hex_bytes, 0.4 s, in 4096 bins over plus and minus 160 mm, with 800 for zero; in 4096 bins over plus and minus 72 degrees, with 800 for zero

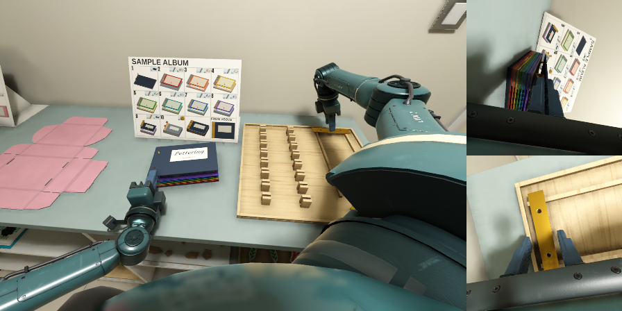R 390 435 628, 38 93 -3, -9 0 -100, 42. L -237 430 358, -13 8 99, -1 -100 8, 2. Base. Head -36 44. Camera 485, 0 70 72, 100 0 0

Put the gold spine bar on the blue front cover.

7F77F78C58008008009DC8077D3809800800800FFF800800800800800
